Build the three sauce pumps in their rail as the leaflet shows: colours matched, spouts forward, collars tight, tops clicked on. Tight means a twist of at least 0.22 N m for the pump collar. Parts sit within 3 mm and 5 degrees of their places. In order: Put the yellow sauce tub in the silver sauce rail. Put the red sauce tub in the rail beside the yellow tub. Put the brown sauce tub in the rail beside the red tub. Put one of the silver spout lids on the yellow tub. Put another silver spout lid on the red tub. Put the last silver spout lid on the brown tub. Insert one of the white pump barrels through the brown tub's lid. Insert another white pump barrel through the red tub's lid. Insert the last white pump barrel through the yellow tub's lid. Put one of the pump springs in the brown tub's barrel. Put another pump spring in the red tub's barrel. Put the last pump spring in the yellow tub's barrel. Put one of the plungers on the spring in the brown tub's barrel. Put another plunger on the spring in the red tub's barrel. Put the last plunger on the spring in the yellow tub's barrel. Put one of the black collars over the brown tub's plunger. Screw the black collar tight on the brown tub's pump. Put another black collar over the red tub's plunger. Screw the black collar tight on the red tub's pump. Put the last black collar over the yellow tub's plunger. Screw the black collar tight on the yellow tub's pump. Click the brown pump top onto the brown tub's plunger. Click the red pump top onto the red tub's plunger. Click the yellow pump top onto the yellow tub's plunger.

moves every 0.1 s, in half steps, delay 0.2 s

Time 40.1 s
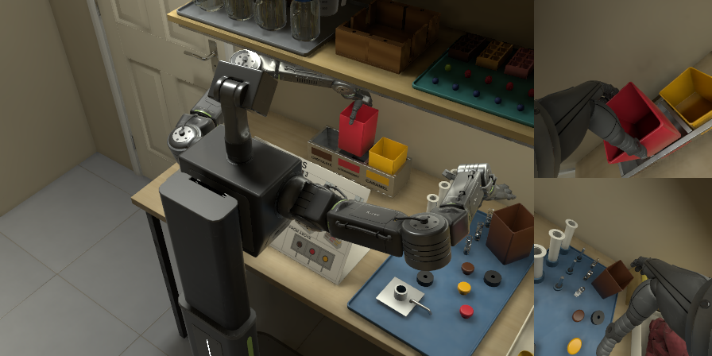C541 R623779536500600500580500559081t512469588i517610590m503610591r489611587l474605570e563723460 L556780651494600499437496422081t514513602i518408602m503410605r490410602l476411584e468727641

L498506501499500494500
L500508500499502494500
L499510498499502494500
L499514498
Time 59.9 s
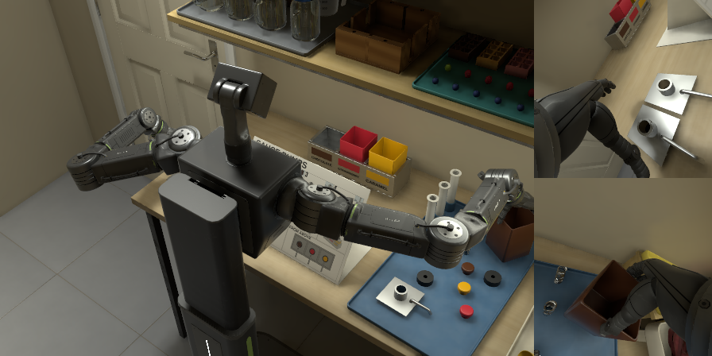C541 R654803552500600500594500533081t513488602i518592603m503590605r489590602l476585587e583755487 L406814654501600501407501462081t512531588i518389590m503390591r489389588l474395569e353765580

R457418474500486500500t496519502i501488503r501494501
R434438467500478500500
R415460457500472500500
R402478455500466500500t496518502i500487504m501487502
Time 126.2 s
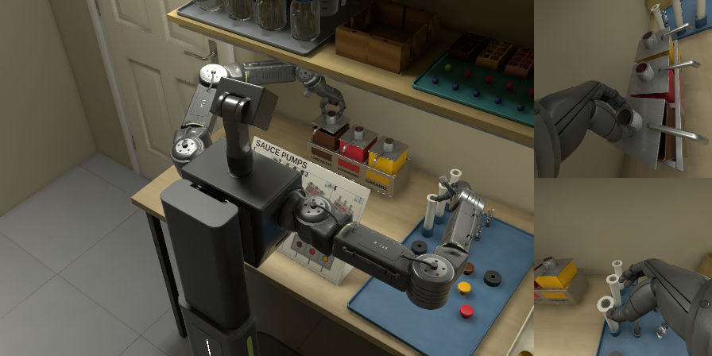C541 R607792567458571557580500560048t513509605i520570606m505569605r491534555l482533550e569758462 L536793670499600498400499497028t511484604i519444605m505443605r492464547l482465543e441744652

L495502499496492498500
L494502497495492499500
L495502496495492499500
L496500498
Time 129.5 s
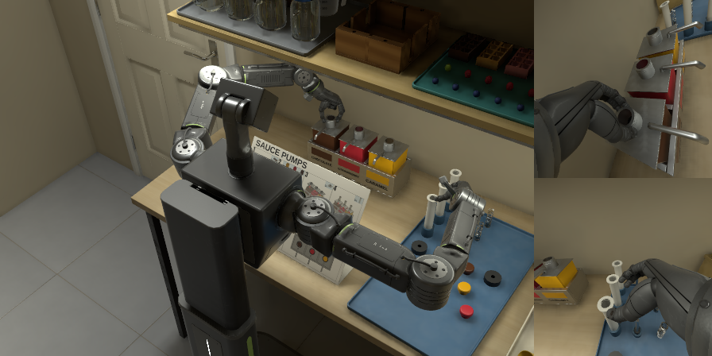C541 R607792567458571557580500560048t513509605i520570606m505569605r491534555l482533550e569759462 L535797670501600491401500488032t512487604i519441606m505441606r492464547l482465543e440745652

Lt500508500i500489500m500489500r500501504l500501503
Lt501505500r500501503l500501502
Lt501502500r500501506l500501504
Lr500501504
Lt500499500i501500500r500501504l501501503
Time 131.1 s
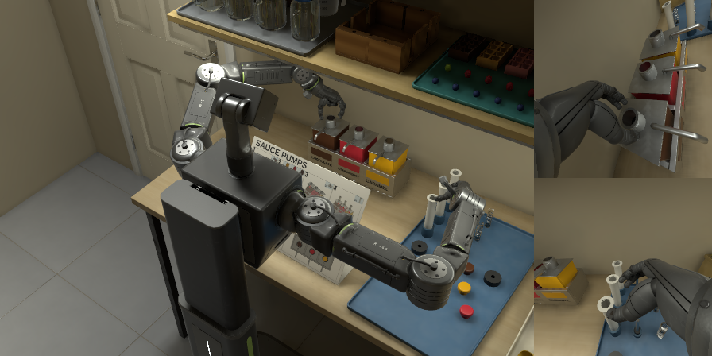C541 R607792567458571557580500560048t513509605i520570606m505569605r491534555l482533550e569759462 L534792670501600495401500486049t513492604i520430606m505430606r492466555l482467550e439742652

L420478545478480490500e429510505
L410488548472480488500e425516502
L408492549470480488500
L408492549470478488500
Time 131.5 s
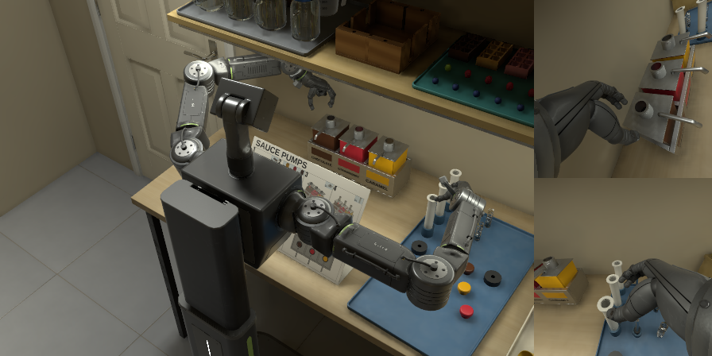C541 R607792567458571557580500560048t513509605i520570606m505569605r491534555l482533550e569759462 L525785675505599490403503477049t513492604i520430606m505430606r492466555l482467550e429741652

L407494547470478488500
L406496546470478488500
L404494547470478488500
L405492548470478488500e447520489
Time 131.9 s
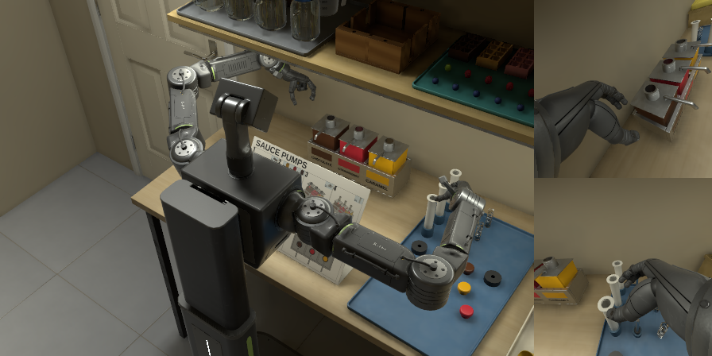C541 R607792567458571557580500560048t513509605i520570606m505569605r491534555l482533550e569759462 L511783683515595474407505464049t513492604i520430606m505430606r492466555l482467550e416745652

L407492550470478488500e454516490
L408494549470480488500e462516490
L415496545472480488500e467516491
L422496541475482489500e474514492
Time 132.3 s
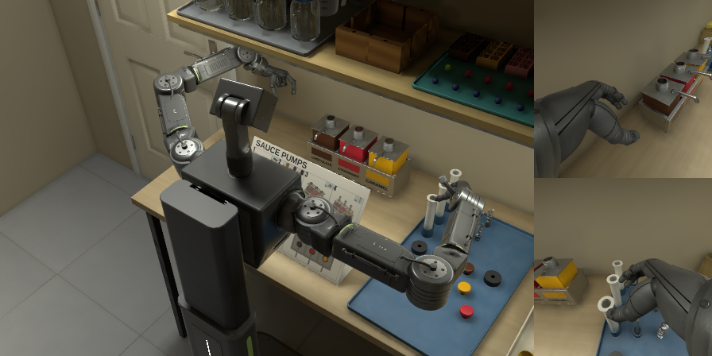C541 R607792567458571557580500560048t513509605i520570606m505569605r491534555l482533550e570759462 L495782691526588460413504452049t513492604i520430606m505430606r492466555l482467550e406749650

L438498532481486491500
L453498523485490495500
L472498512
hold
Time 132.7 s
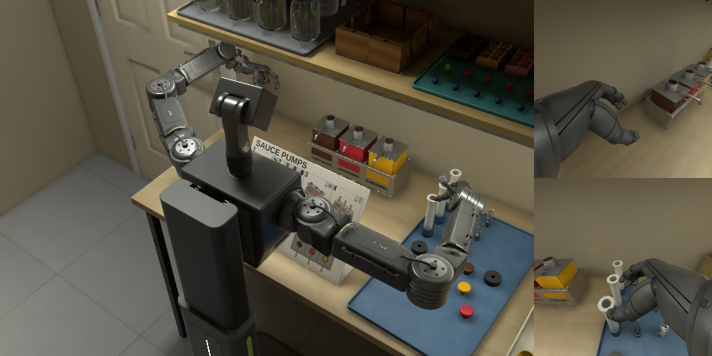C541 R606792567458571557580500560048t513509605i520570606m505569605r491534555l482533550e570758462 L482782698536579451418502442049t513492604i520430606m505430606r492466555l482467550e401751649

L496498500
hold
hold
L499498498499500498500
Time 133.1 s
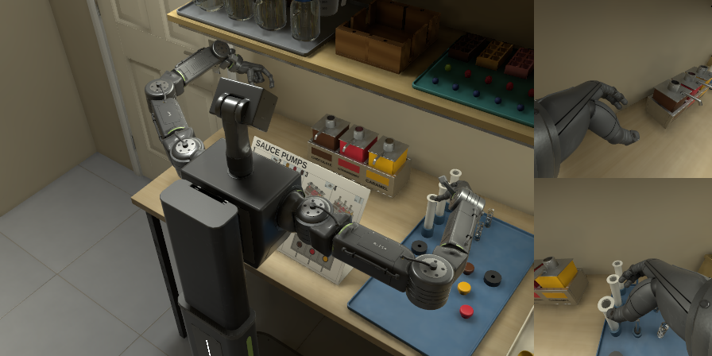C541 R607792567458571557580500560048t513509605i520570606m505569605r491534555l482533550e570759462 L479781700538577449420500440049t513492604i520430606m505430606r492466555l482467550e400752649

hold
R497502499
R496508500t500506500i500497500m500497500
R494518501t500501500i500498500m500498500
R492528502t500503500i500498500m500498500
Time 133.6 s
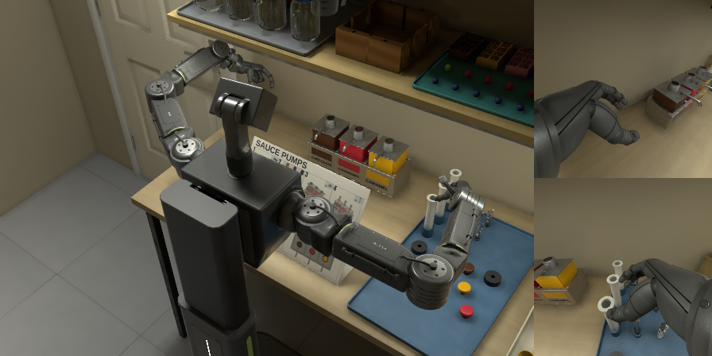C541 R607792567458571557580500560048t513509605i520570606m505569605r491534555l482533550e570759462 L479781700539577449420500440049t513492604i520430606m505430606r492466555l482467550e400752649

R491536505t501512498i499494499m500494499r500500499l500500499
R490538506t500503500i500498500m500498500r500499500l500500501
R489538509t500498500m500501500l500500501
R486534513r500500501
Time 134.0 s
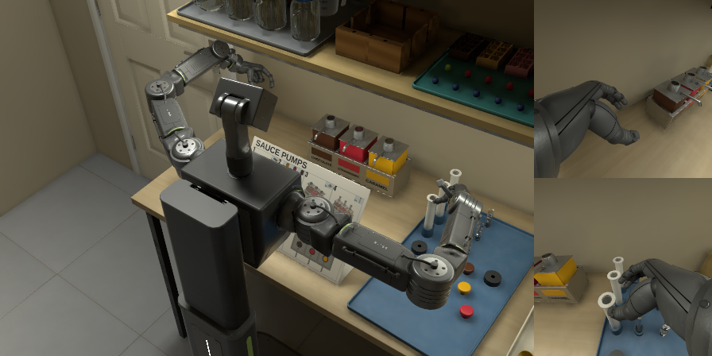C541 R606797567458571557580500560040t513514605i520566605m505566605r491534555l482533550e570759463 L479781700539577449420500440049t513492604i520430606m505430606r492466555l482467550e400752649

R486532515i500501500m500501500
R485528518
R487522517
R487516514
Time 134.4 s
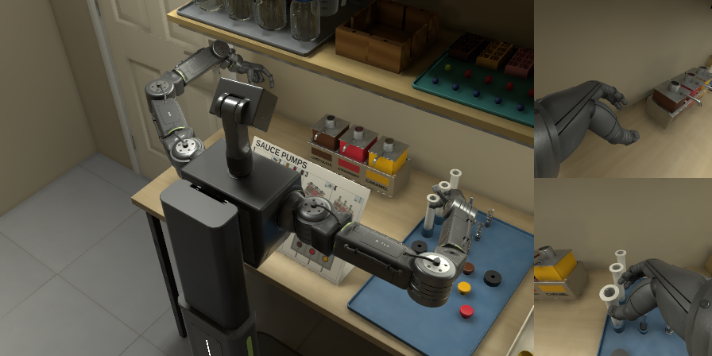C541 R604803570458571557580500560041t513513605i520566605m505567605r491534555l482533550e571759464 L479781700539577449420500440049t513492604i520430606m505430606r492466555l482467550e400752649

R491510508
hold
hold
hold
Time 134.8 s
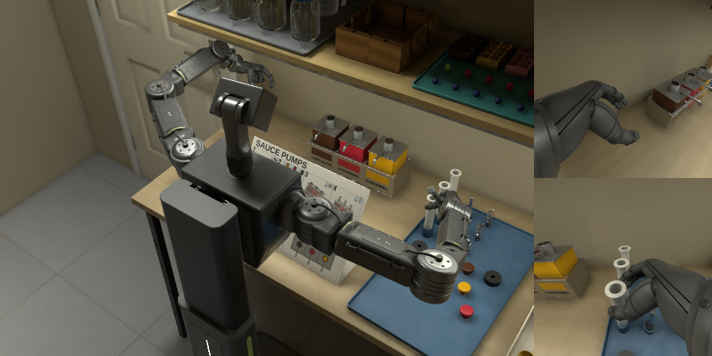C541 R602806572458571557580500560041t513512605i520566605m505566605r491534556l482533550e573759466 L479781700539577449420500440049t513492604i520430606m505430606r492466555l482467550e400752649

Rt500504500i500497500m500498500
Rt500506500i500495500m500495500
Ri500495500
Rt500505500i500495500m500495500
Rt500504500i500495500m500495500
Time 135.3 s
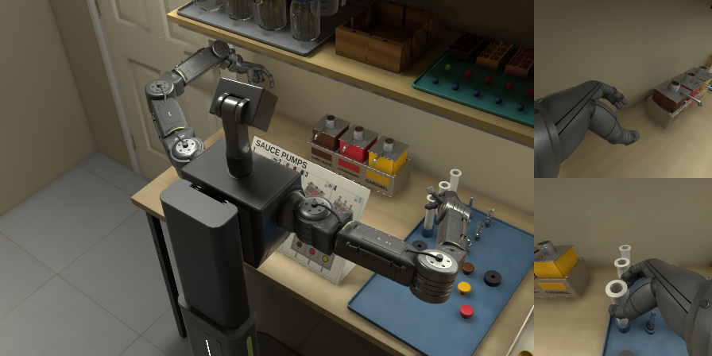C541 R602807572458571557580500560034t513516605i520563605m505563605r491534556l482533550e573759466 L479781700539577449420500440049t513492604i520430606m505430606r492466555l482467550e400752649

Rt500504500i500495500
Rt500504500i500495500m500495500
Rt500505500i500495500m500495500
Rt499500500i500499500
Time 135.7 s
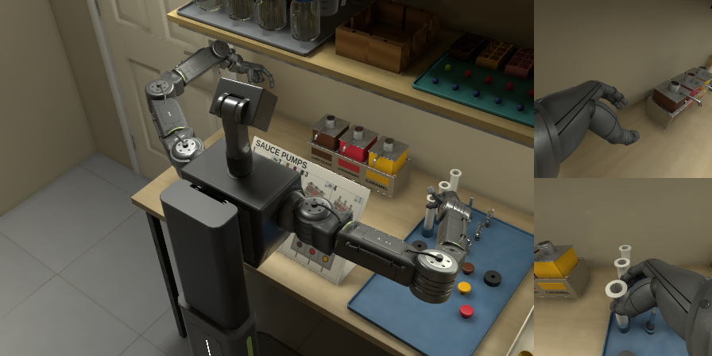C541 R602806572458571557580500560024t513521605i520557605m505558605r491534556l482533550e573759466 L479781700539577449420500440049t513492604i520430606m505430606r492466555l482467550e400752649

Rt500501499i500498499m500499500
Rt500509498i499495499m500498499r500500499l500500499
Rt501516496i499492498m500495498r500500497l500500498
Rt502520494i499490497m500492497
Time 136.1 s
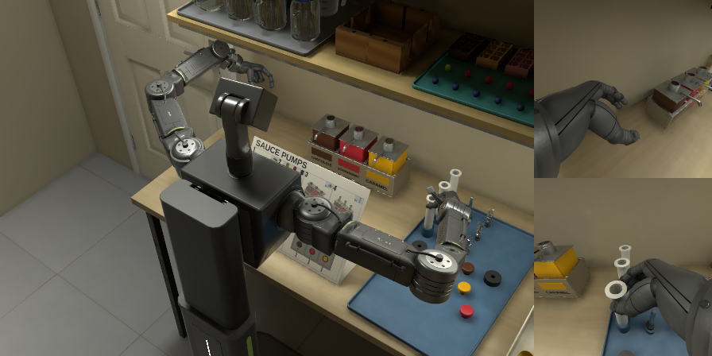C541 R602806572458571557580500560022t513521605i520555605m505555605r491534556l482533550e573759466 L479781700539577449420500440049t513492604i520430606m505430606r492466555l482467550e400752649

Rl501500498
Ri498489497m499492497r500500498l501500498
R499488498r500500498
R496470498r500500498l500500498
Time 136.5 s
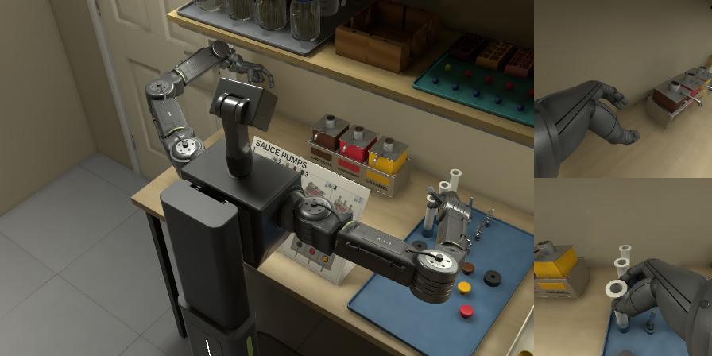C541 R602807572458571557580500560018t512524604i520555606m506554605r492534553l482533548e573759466 L479781700539577449420500440049t513492604i520430606m505430606r492466555l482467550e400752649

R497442499
R499416498r500500498l500500498
R492402507500496500500
R482402520500488500500
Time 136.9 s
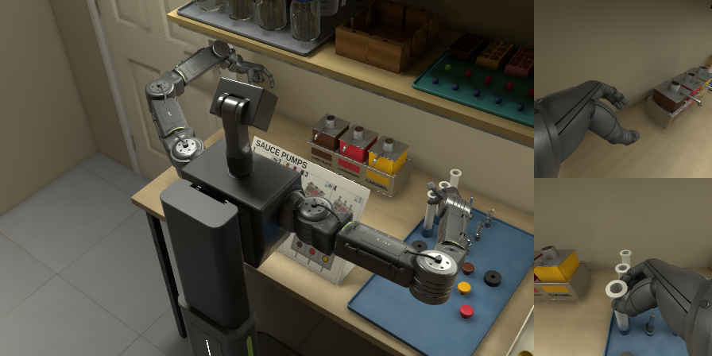C541 R602801572458571557580500560018t512524604i520555606m504554605r492534551l482533546e572759465 L479781700539577449420500440049t513492604i520430606m505430606r492466555l482467550e400752649

R467412538500478500500r500501498l500501498
R452424556500468500500
R443432568500462500500
R438436573500460500500
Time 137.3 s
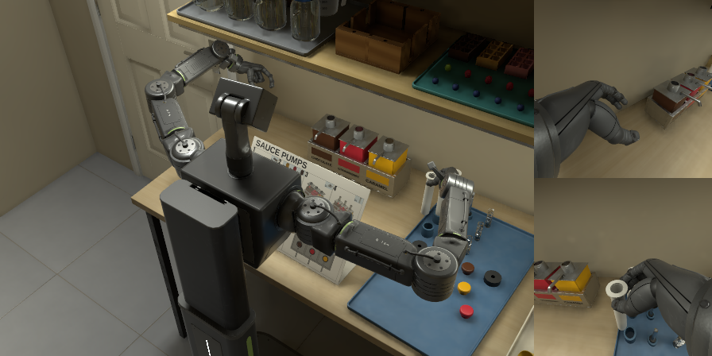C541 R598785576454571553575500566018t512524604i520555606m504554605r492534548l482534544e573757466 L479781700539577449420500440049t513492604i520430606m505430606r492466555l482467550e400752649

R438438573501460502500
R437436574503460501500e535472584
R433440572503462501500t503517495i499488496r500501499l500501499
R427448568502466499500
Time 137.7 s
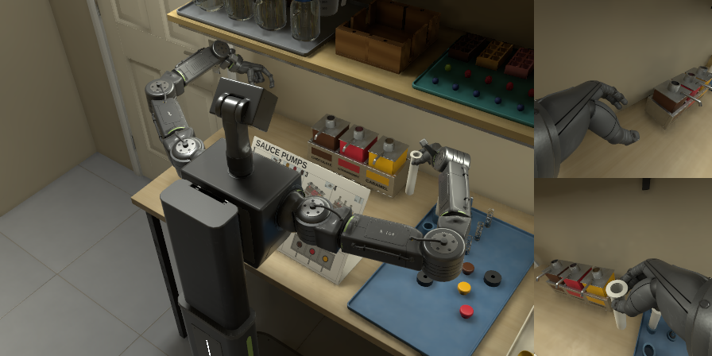C541 R588775588443571541558501581018t512524604i520555606m504553605r492534548l482534543e579755477 L479781700539577449420500440049t513492604i520430606m505430606r492466555l482467550e400752649

R420460565500470500500
R411468561500476500500
R408474561500478500500
R407476559500480500500
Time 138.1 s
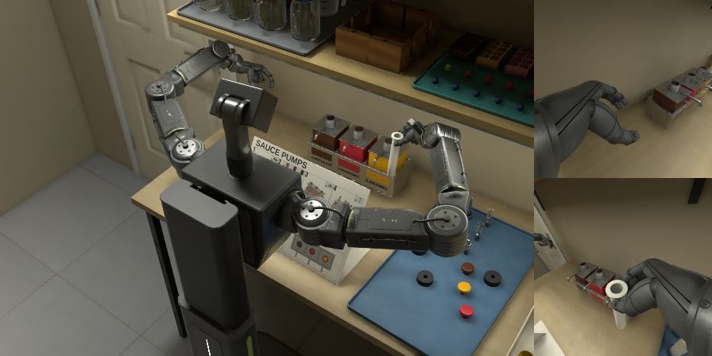C541 R575766600436571529541500591018t512524604i520554606m504553605r492535547l482535542e584750491 L479781700539577449420500440049t513492604i520430606m505430606r492466555l482467550e400753649

R408476561503480501500
R408476561501480502500e504474581
R408476561501482502500e499472586
R412476563500482500500e496472588
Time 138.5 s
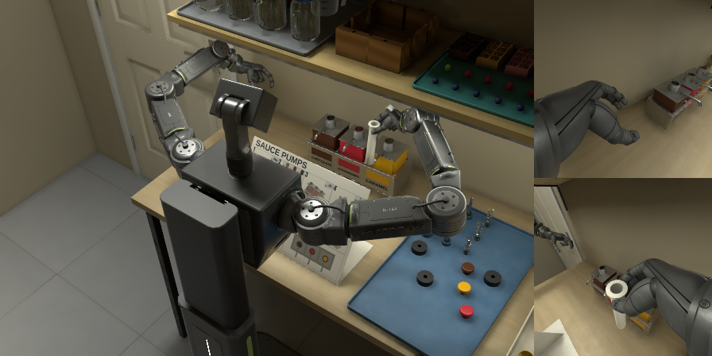C541 R560763610433571521530500596018t512524604i520554606m504553605r492535547l482535542e586747503 L479781700539577449420500440049t513492604i520430606m505430606r492466555l482467550e400753648

R420482570502486499500e491476591
R437486583502494499500
R453492595503502501500
R467494603501508502500
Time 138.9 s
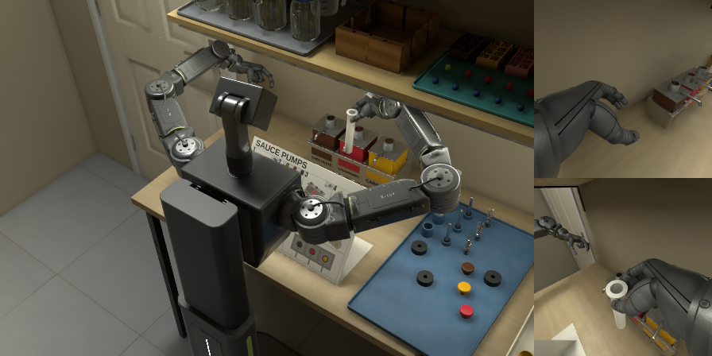C541 R546759622431571514520501598018t512524604i520554606m504553605r492535547l482535542e586742518 L479781700539577449420500440049t513492604i520430606m505430606r492466555l482467550e400752648

R474498606501512502500
R477500604500514500500
R476500602502514499500e455484594
R477498604502514499500e449486595
